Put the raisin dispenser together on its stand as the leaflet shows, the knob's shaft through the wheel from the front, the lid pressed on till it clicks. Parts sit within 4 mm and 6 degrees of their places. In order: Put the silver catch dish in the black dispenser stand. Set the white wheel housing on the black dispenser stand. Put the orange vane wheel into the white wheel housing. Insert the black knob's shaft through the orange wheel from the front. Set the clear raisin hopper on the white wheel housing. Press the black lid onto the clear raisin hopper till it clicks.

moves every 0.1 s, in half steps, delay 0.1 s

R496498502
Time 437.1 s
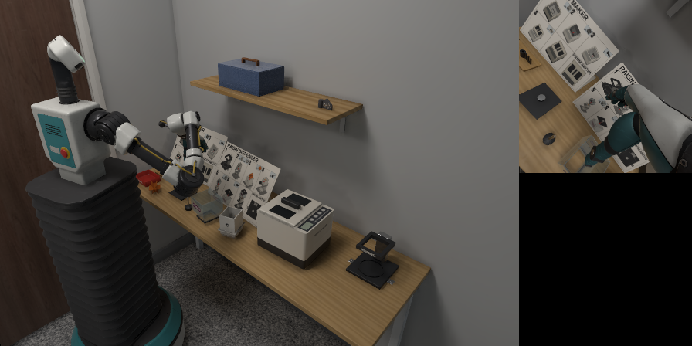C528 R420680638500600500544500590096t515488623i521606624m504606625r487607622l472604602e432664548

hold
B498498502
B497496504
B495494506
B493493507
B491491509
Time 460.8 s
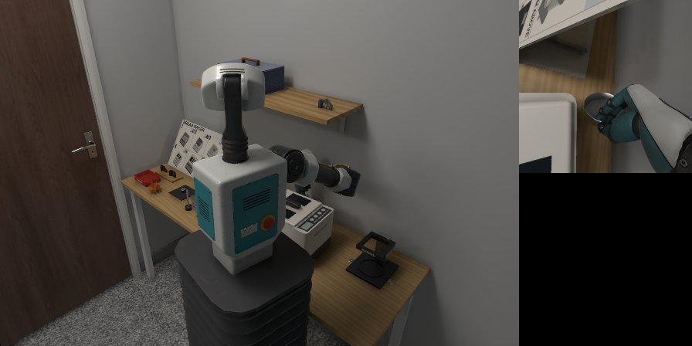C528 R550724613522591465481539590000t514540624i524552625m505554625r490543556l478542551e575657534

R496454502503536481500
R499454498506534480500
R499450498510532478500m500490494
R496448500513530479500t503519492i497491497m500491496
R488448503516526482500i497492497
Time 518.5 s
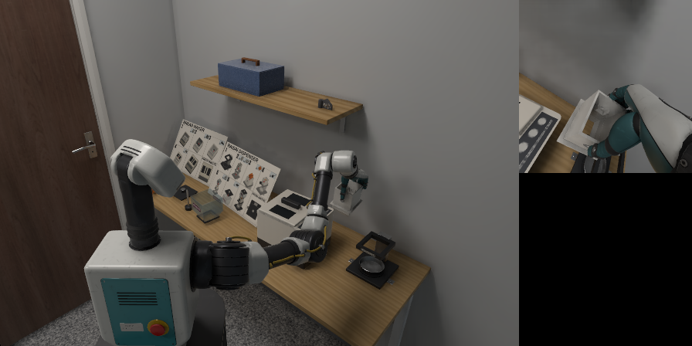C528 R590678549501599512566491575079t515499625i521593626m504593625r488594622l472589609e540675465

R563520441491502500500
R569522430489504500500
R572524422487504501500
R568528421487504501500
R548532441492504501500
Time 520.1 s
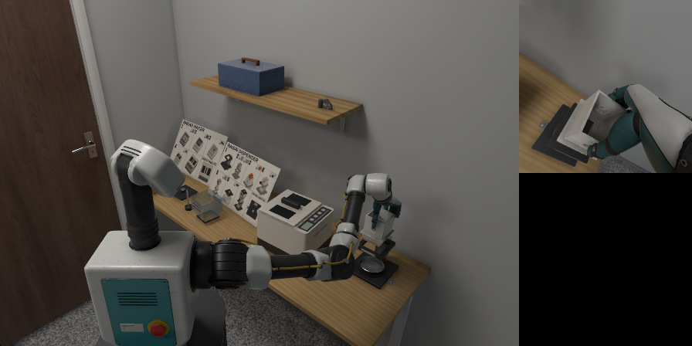C528 R612694527500600500568500573079t516499625i520593625m504593625r487594622l472589609e552675446

R498542496
R495536498
R495530498
R497524497
R497520497
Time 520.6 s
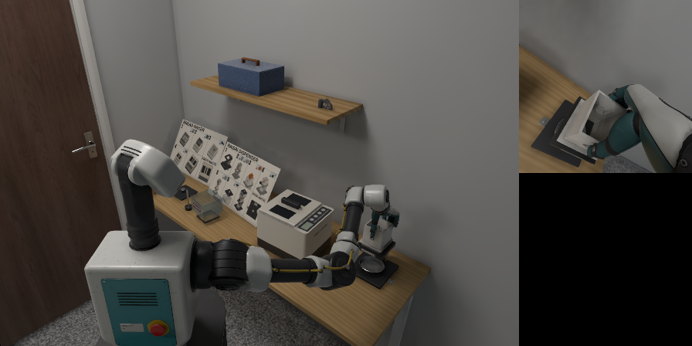C528 R612705527501600500569500573079t516499625i520593625m504593625r487594622l472589609e552678444

hold
hold
Rt499524501r500496500
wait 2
R497500497t499512501i500491501m501495500r500498500
Rt501500500i501500500m500499500r501500500
Rt500498500i500502500m500502500r500502500l500502499
Rt500496500i500504500m500504500r500504500l500504499
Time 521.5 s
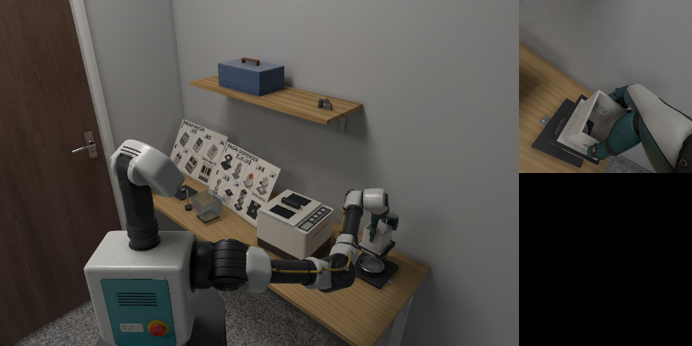C528 R612707527501600500569500573081t516498625i521594625m504594625r488595621l472589609e552679444

Rt500492498i500508500m500512500r500512500l499513494
Rt500490497i500508499m500512500r500510500l499514494
Rt500490497i500507499m500507500
Rt500497500i500506498r500502500l500507496
Rt500502501i500502499l500503498
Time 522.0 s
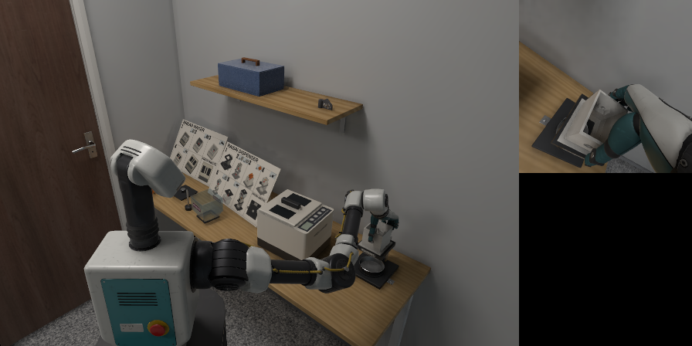C528 R612707527500600500569500573096t515486622i521604625m504607625r487606621l472601604e552679443

Ri500499500
hold
hold
R497482497
R497460497
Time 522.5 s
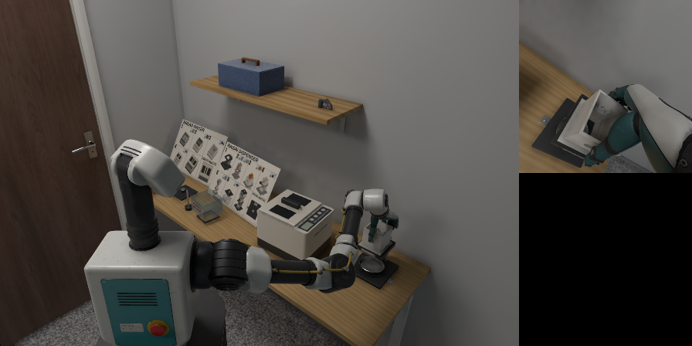C528 R612707527500600500569500573096t515488623i521605624m504606625r487607622l473601604e552679443

R489440500
R478430505
R452438515
R420458527
R397478535
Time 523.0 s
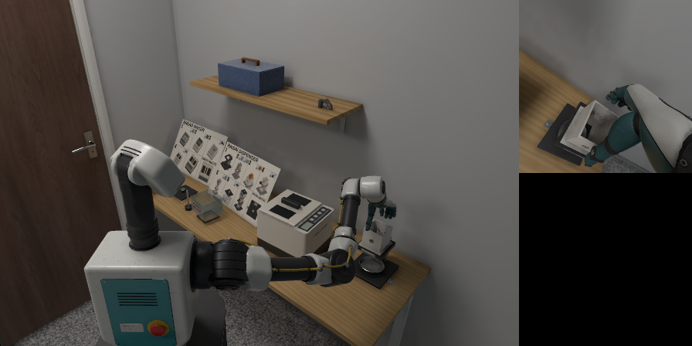C528 R607695529501600500569500573096t515488623i521605624m504606625r487607622l473601604e552676446

R391486540
R389484541
R388482539
R388482539
R389482541
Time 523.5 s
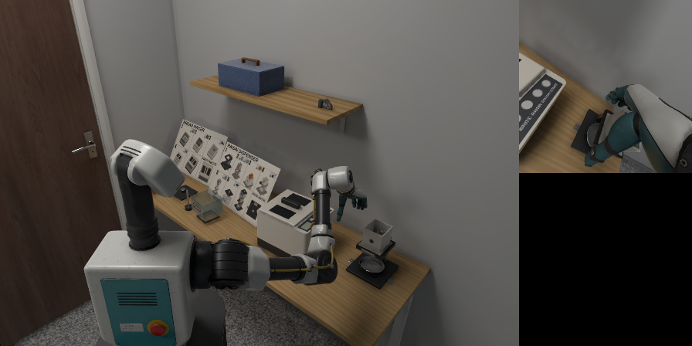C528 R579691539501600500569499573096t515488623i521605624m504606625r487607622l473601604e539686458

R388482543
R387482542
R385484542
R387484542
R391486540
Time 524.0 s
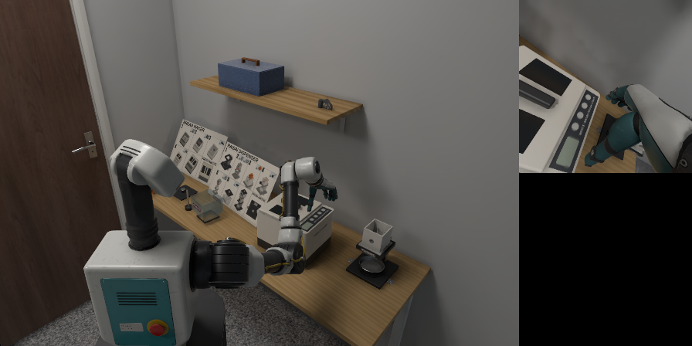C528 R552688550501600500569500573096t515488623i521605624m504606625r487607622l473601604e517691474

R396484538
R410488534
R431490527
R455494516
hold
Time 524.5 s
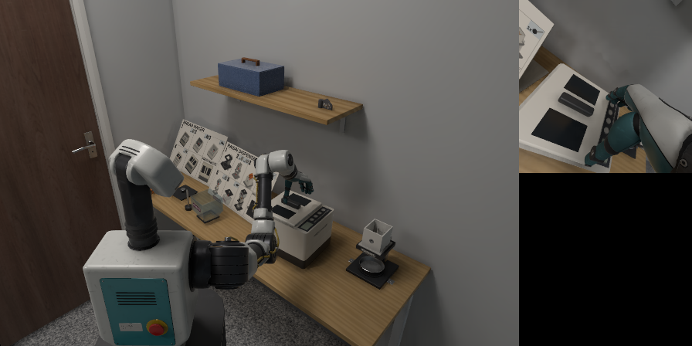C528 R534686557501600500569500573096t515488623i521605624m504606625r487607622l473601604e501690481

hold
hold
hold
hold
B502502500
B506505500
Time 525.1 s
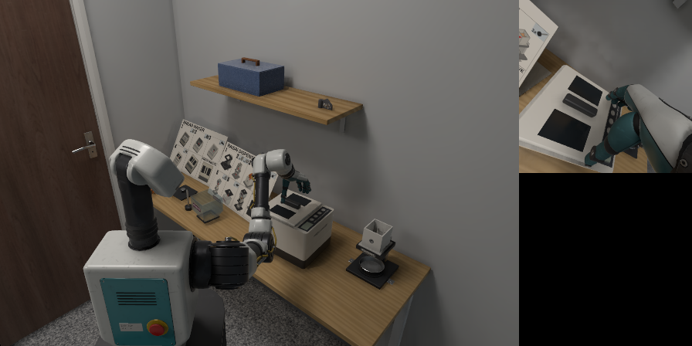C528 R533686558500600500569500573096t515488623i521605624m504606625r487607622l473601604e499689483

B511509501
B516512501
B521516501
B525519501
B529522502
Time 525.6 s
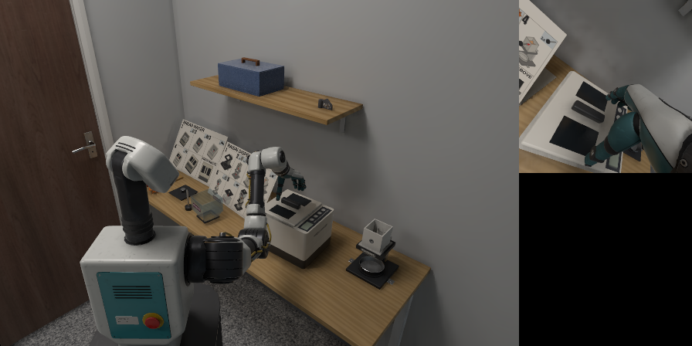C528 R527686564500600500568500573096t515488623i521605624m504606625r487607622l473601604e494689489

R497496499 B533525502
B536528502
B540531502
B543533502
B546535502
